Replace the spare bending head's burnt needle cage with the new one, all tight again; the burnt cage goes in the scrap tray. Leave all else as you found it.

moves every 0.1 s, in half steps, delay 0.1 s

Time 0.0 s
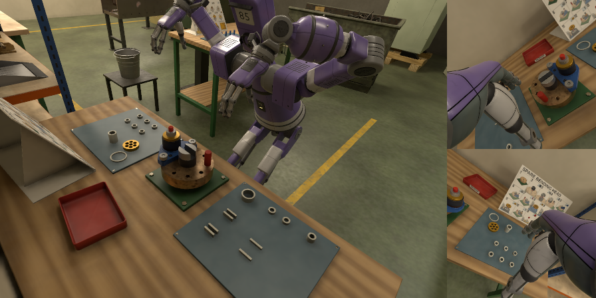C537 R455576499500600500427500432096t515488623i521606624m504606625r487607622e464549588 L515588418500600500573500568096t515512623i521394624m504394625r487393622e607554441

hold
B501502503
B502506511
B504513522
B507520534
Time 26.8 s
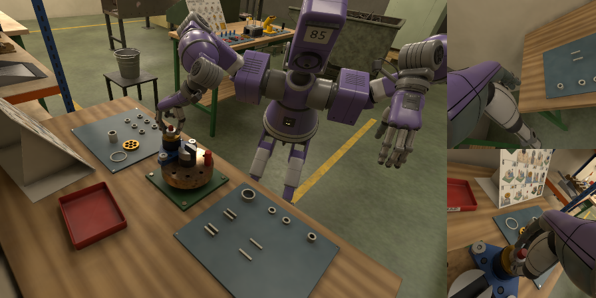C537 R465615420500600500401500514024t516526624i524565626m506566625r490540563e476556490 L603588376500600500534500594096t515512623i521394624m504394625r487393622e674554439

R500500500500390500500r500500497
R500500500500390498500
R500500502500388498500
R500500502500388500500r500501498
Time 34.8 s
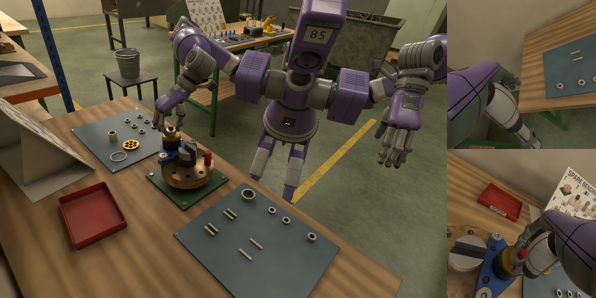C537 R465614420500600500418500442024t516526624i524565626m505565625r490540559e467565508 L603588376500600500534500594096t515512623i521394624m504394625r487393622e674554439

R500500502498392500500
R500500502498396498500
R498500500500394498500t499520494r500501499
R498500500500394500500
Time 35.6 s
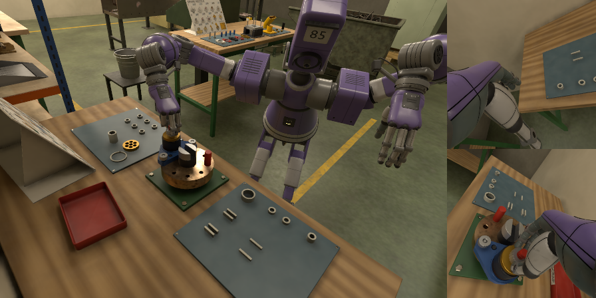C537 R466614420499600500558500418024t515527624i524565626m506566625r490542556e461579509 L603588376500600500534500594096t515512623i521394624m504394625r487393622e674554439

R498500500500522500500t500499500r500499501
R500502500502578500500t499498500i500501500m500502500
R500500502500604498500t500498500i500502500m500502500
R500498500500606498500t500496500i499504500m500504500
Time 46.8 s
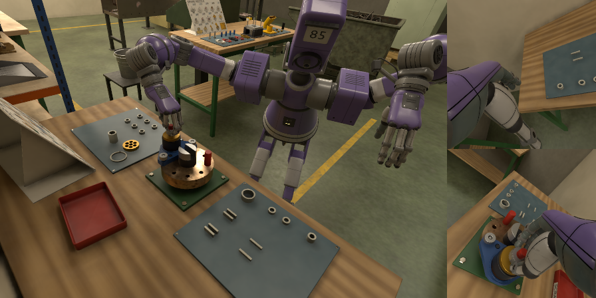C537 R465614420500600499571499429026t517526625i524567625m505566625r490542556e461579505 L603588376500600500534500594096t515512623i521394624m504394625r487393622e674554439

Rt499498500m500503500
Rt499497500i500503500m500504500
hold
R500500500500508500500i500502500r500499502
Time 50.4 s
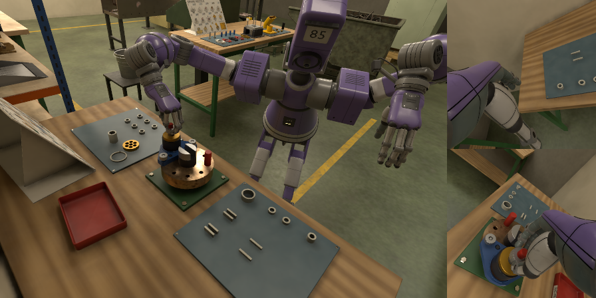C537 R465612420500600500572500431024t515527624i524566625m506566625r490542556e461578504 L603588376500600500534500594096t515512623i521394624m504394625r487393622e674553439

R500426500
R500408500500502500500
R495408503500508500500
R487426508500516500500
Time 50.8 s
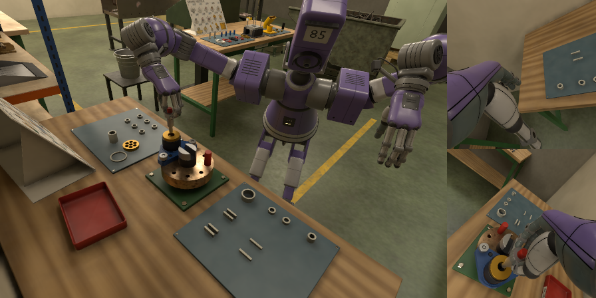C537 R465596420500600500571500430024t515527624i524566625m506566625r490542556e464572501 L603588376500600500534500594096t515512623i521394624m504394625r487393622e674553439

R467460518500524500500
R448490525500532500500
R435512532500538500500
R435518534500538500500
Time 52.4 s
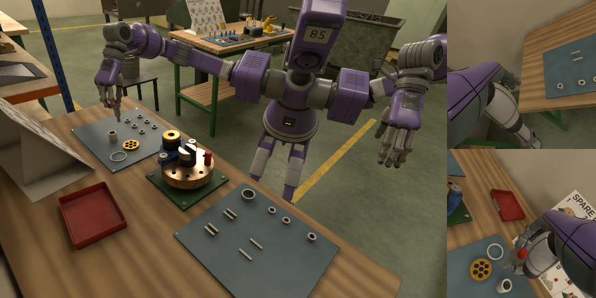C537 R414609446500600500477500403024t515527624i524566625m506566625r490542556e460587522 L603588376500600500534500594096t515512623i521394624m504394625r487393622e674554439

R457546522500536500500
R466546515500532502500
R481538509500524502500
R491528505500518502500
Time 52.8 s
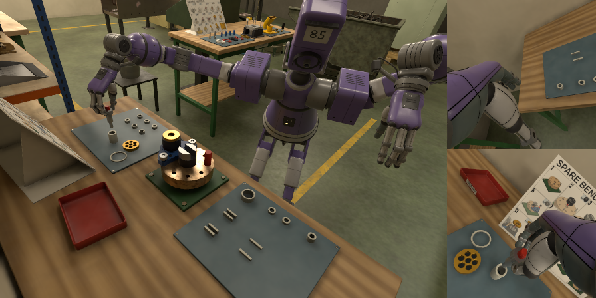C537 R405619450500600500453500412024t515527624i524566625m506566625r490542556e460593525 L603588376500600500534500594096t515512623i521394624m504394625r487393622e674553439

R498516502
hold
hold
hold
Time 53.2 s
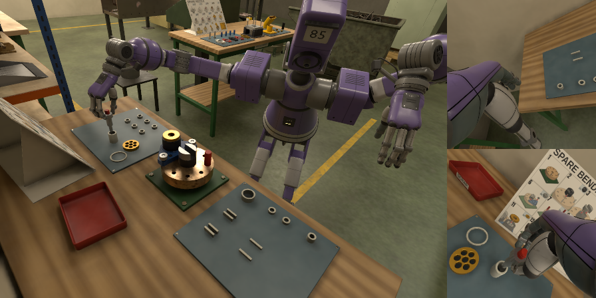C537 R404622450499600499448499415024t515527624i524566625m506566625r490542556e460597527 L603588376500600500534500594096t515512623i521394624m504394625r487393622e674553439

R502504500502500498500
R502514500
R500528500
R500538502
R500538502
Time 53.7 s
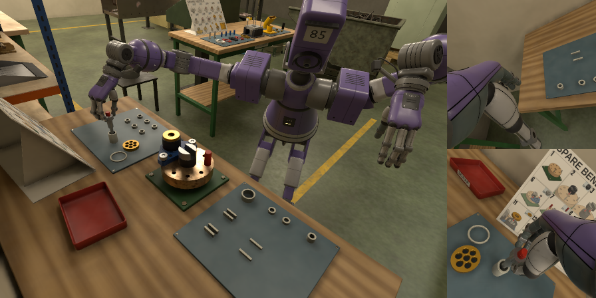C537 R405625450500600500448500415024t515527624i524566625m506566625r490542556e460598527 L603588376500600500534500594096t515512623i521394624m504394625r487393622e674553439

R500530500
R502524500
R502518500
R500510500
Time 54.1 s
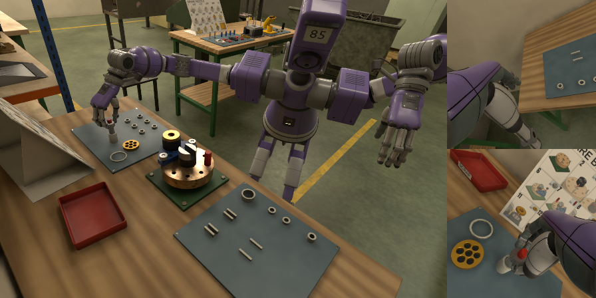C537 R405632450500600501448501414024t515527624i524566625m506566625r490542556e460602528 L603588376500600500534500594096t515512623i521394624m504394625r487393622e674553439

hold
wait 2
R500500500t501510498i499495499m500495498
Rt499500500i500499500m500499500
Rt500499500i500501500m500501500
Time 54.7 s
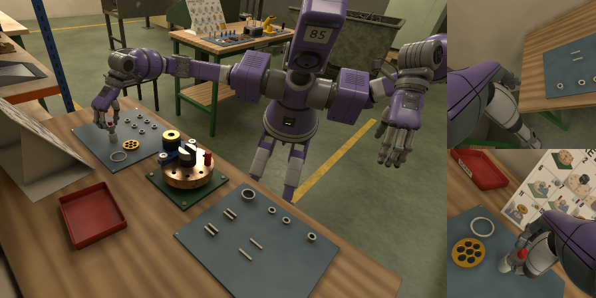C537 R405633450500600500448500415025t515527624i524566625m506567625r490542556e460603528 L603588376500600500534500594096t515512623i521394624m504394625r487393622e674553439

R500496500t500501500
R500480500t500501500i500501500
R506460497t500500499i500501500m500501500
R535450483500504500500t500493500i500507500m500507500r500499502
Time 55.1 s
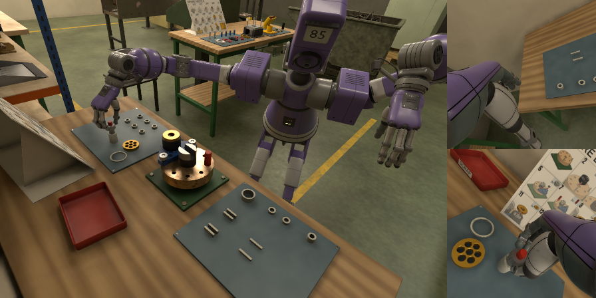C537 R405632450500600500448500415028t514525625i524568625m506568625r490542556e460602528 L603588376500600500534500594096t515512623i521394624m504394625r487393622e674553439

R565452468500508498500t500487500i500513500m500513500r500499505
R584456459500510500500t501483500i500517500m500516500r500499505
R591462454500510500500t501486500i500514500m500514500r500499506
R593468452500510500500i500508500r500499505
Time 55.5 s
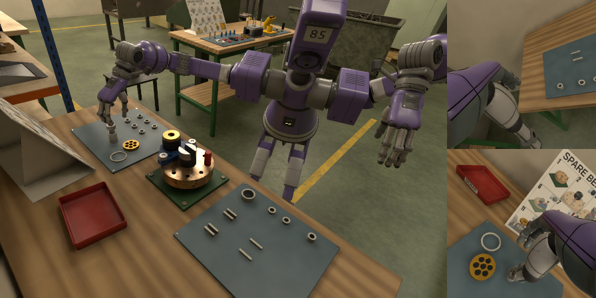C537 R416622445500600500444500417051t515514625i524580625m506580626r490541560e460599528 L603588376500600500534500594096t515512623i521394624m504394625r487393622e674553439

R595472452500508498500e500462484
R598472451500508498500r500500502e501456478
R595476452500508498500
R595476452500508498500r500500501
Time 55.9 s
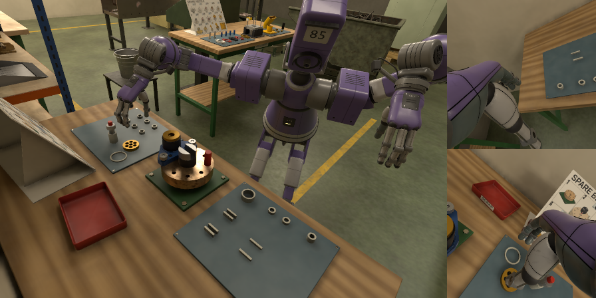C537 R436615434500600500438500421068t515505624i524588625m506588625r490540565e460591524 L603588376500600500534500594096t515512623i521394624m504394625r487393622e674554439

R598480451500510498500
R591486454498510500500
R585496457498508500500
R563508468500508498500
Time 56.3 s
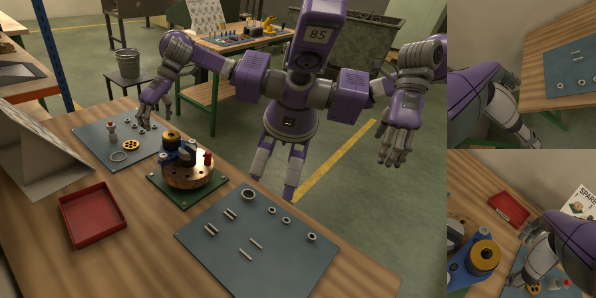C537 R456611424500600501433500426068t515505624i524588625m506588625r490540566e462577516 L603588376500600500534500594096t515512623i521394624m504394625r487393622e674553439

R537516481500506498500
R513512494
R502504498
hold
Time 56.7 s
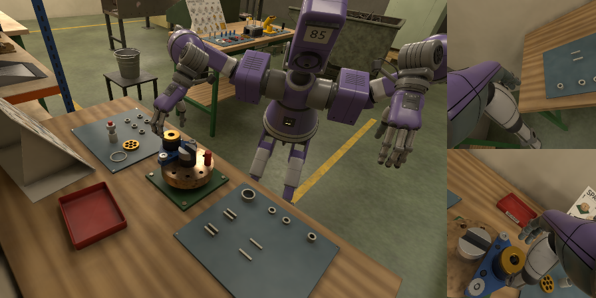C537 R466613420500600501430501428068t515505624i524588625m506588625r490540566e464571511 L603588376500600500534500594096t515512623i521394624m504394625r487393622e674553439

R500500500
hold
R500506500
R498512502
R498520502
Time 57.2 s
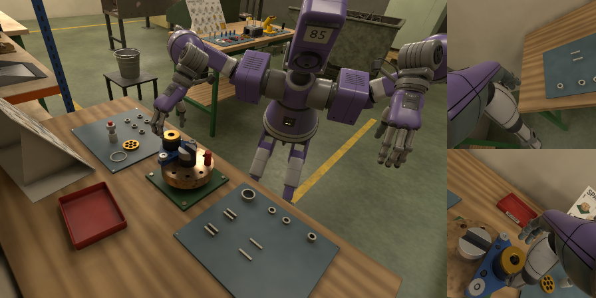C537 R466614420501600500430501428068t515505624i524588625m506588625r490540566e464572511 L603588376500600500534500594096t515512623i521394624m504394625r487393622e674553439

R500524500
R502526500
R500526500
R500526500
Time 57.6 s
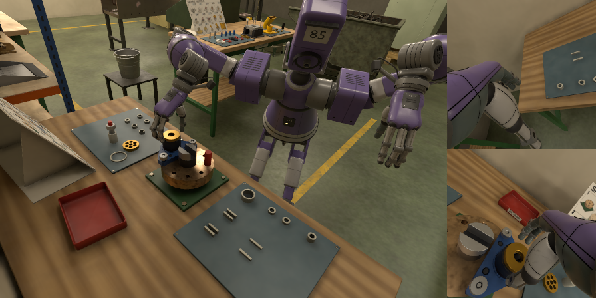C537 R466618420501600500430501428068t515505625i524588625m506588625r490540566e463573511 L603588376500600500534500594096t515512623i521394624m504394625r487393622e674554439

R500524500t500502500i500497500m500497500
R500516500t500505500i500495500m500495500
R500508500i500495500m500495500
Rt500504500i500495500m500495500
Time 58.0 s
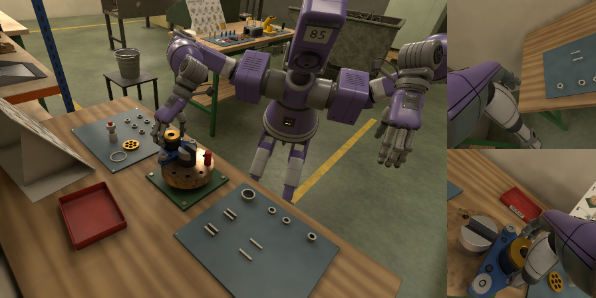C537 R466623420501600500430501428064t515507625i524586625m506586625r490540566e463575511 L603588376500600500534500594096t515512623i521394624m504394625r487393622e674554439

Rt500504500i500495500m500495500
Rt500504500i500495500m500495500
Rt500501500i500499500m500499500
R500500500t500509500i499496500m500496499r500500499
Rt500517498i499493499m500492498r500500497
Rt501523497i499489499m500490498
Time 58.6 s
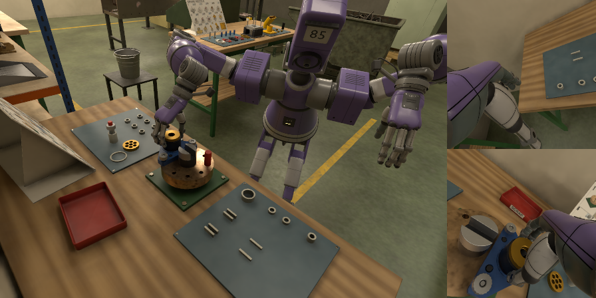C537 R466623420501600500430501428056t516511625i524581626m506581626r490540566e463575511 L603588376500600500534500594096t515512623i521394624m504394625r487393622e674553439

Rm500490498r500500497
Rt501523496i499488498m500488497r500500497
hold
Rr500500497
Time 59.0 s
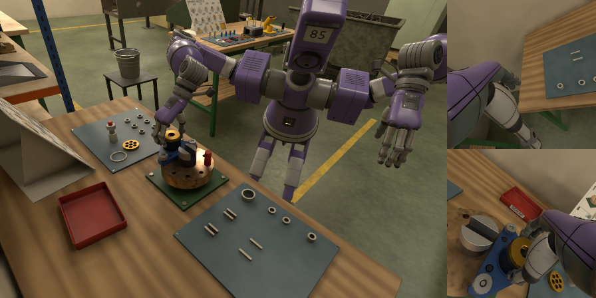C537 R466623420501600500430501428053t516512625i524580625m506581625r490540562e463575511 L603588376500600500534500594096t515512623i521394624m504394625r487393622e674553439

hold
Ri499489499r500501497
R500484500
R500466500
R500444500498500502500r500501498
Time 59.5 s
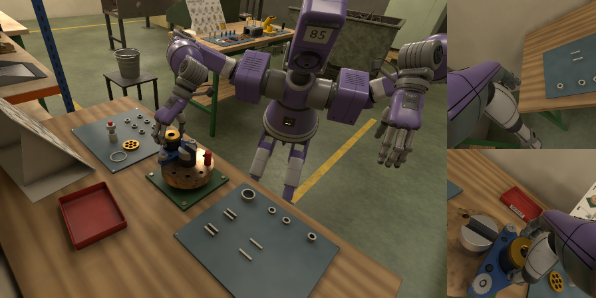C537 R465623420501600501430501428053t516512624i524580625m506580625r490541558e463575511 L603588376500600500534500594096t515512623i521394624m504394625r487393622e674554439

R502434500
R494442511
R484460526
R471498547
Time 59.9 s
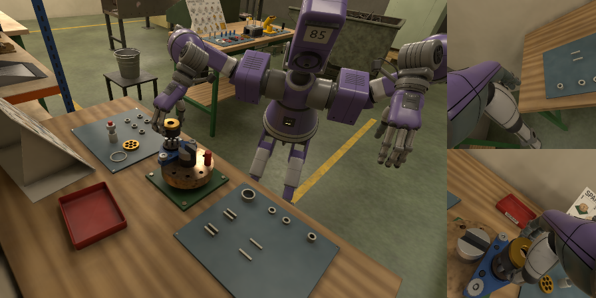C537 R465611420500600500430500428053t516512624i524580625m506580625r490542556e464571512 L603588376500600500534500594096t515512623i521394624m504394625r487393622e674553439

R461536563
R456564573
R456570571
R458572569502498500500
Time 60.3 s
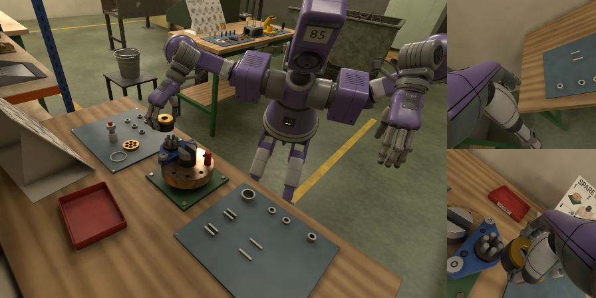C537 R457617433500600499430500428053t516512624i524580625m506580625r490542556e461587523 L603588376500600500534500594096t515512623i521394624m504394625r487393622e674554439

R460574569e512650546
R463574564
R466576558
R476564539
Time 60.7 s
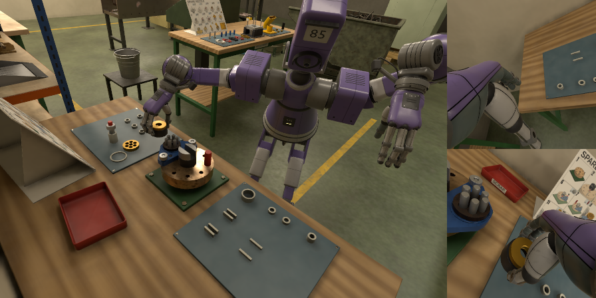C537 R449633447500600500431500428053t515512624i524580625m506580625r490542556e463618533 L603588376500600500534500594096t515512623i521394624m504394625r487393622e674553439

R487550522
R495524507
hold
hold
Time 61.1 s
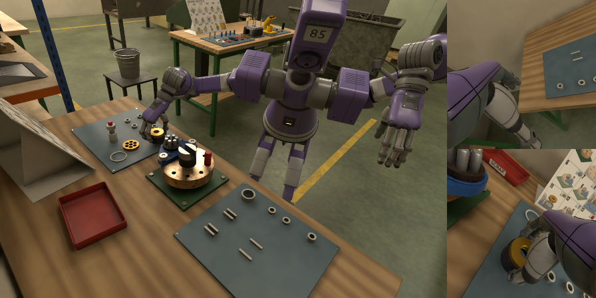C537 R445644453500600500431500428053t515512624i524580625m506580625r490542556e468630537 L603588376500600500534500594096t515512623i521394624m504394625r487393622e674553439

R500502500
R500508502
R500512502
R500510500
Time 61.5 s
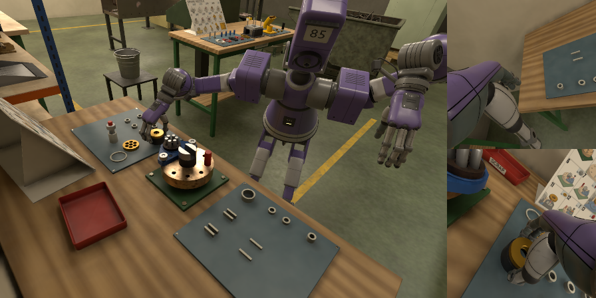C537 R445645453500600500431500428053t515512624i524580625m506580625r490542556e468631537 L603588376500600500534500594096t515512623i521394624m504394625r487393622e674553439

hold
R500500500
hold
hold
R502500500t501517498i499491499m500491499r500501500
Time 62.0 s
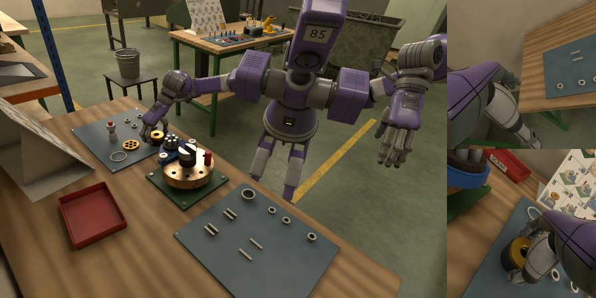C537 R445647453500600500431500428053t515512624i524580625m506580625r490542556e469632538 L603588376500600500534500594096t515512623i521394624m504394625r487393622e674553439

R502502500t500506500i500497500m500497500
Rt500499500i500501500m500501500r500499500
R500498500t500499500i500501500r500499500
R500480500t500498500i500502500m500502500
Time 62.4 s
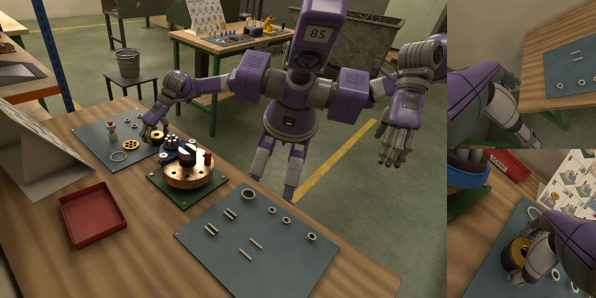C537 R445647453500600500431500428056t515511625i525582625m506582626r490542556e469632538 L603588376500600500534500594096t515512623i521394624m504394625r487393622e674553439

R502456498t500498500i500502500m500502500
R508430489t500495500i500505500m500505500r500500502
R515416476500502500500t500497500i500503500m500503500r500499505
R531422450i499503500m500503500r500498506
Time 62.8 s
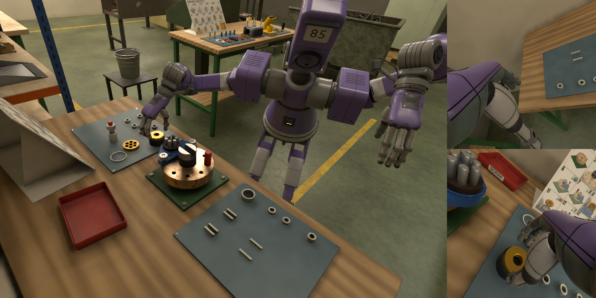C537 R446636451500600500431500428064t515507625i525585625m506586626r490542557e466627535 L603588376500600500534500594096t515512623i521394624m504394625r487393622e674553439

R544438427500504500500r500499506
R552450416r500500505
R554458415498504500500e500346441
R552464414498506498500r500500502
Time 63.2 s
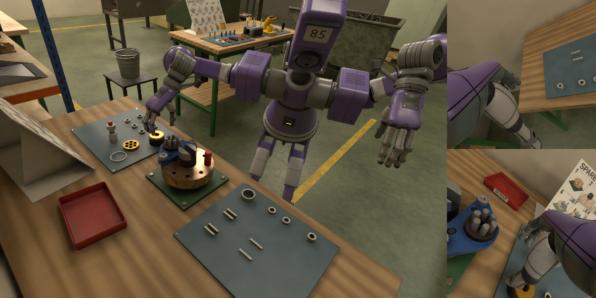C537 R456623436499600501429500430066t515506625i524587625m506587626r490540564e460597527 L603588376500600500534500594096t515512623i521394624m504394625r487393622e674553439

R552470418498504498500
R541480435
R528496459498502500500
R511502481
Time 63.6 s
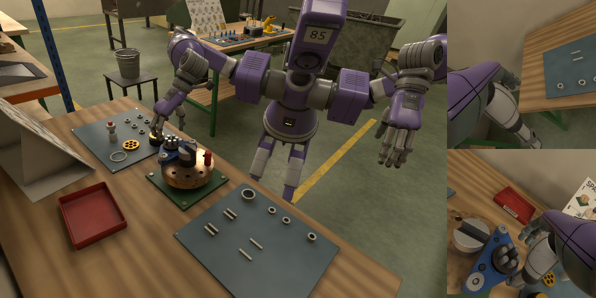C537 R465618421500600501427500432066t515506625i524587625m506588626r490540566e463573513 L603588376500600500534500594096t515512623i521394624m504394625r487393622e674554439

R503502494
hold
hold
R500506500
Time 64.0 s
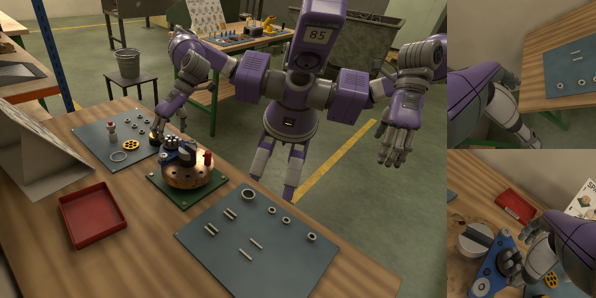C537 R466618420500600500426500432066t515506625i524587625m506588626r490540566e464571510 L603588376500600500534500594096t515512623i521394624m504394625r487393622e674554439

R498512500
R498518500
R498520500
R500524500
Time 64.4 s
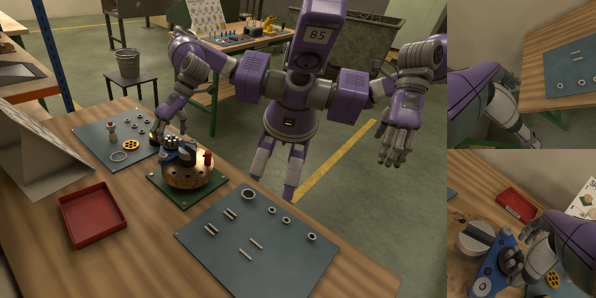C537 R466621420500600500426500432066t515506625i524587625m506588626r490540566e464572510 L603588376500600500534500594096t515512623i521394624m504394625r487393622e674554439

R500524500
R500524500
R500522500t500502500i500498500m500497500
R500516500t500505500i500495500m500495500
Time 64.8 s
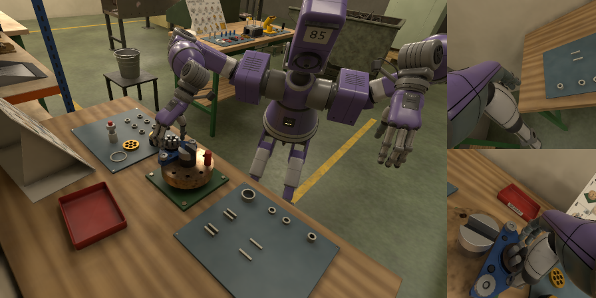C537 R466626420500600500427500432066t515506625i524587625m506587626r490540566e463574510 L603588376500600500534500594096t515512623i521394624m504394625r487393622e674554439

Rm500495500
R500502500t500504500i500495500m500495500
Rt500504500i500495500m500495500
Rt500504500i500495500m500495500
Rt500502500i500499500m500498500
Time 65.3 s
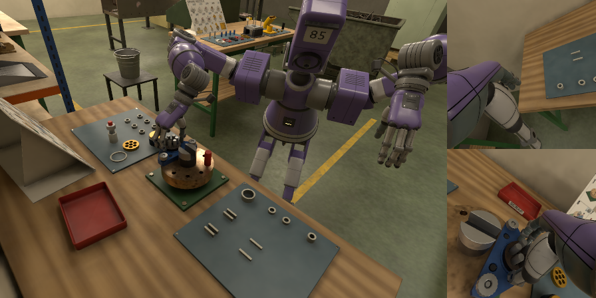C537 R466628420500600500426500432055t515511625i524581626m506581626r490540566e463574510 L603588376500600500534500594096t515512623i521394624m504394625r487393622e674554439

Rt500508500i500497500m500496499r500500499
Rt501515498i499494499m500493498r500500497
Rt501518498i499492499m500491498
Rt501518498i499490499m500489498r500500497
R500498500r500500497
R500486500
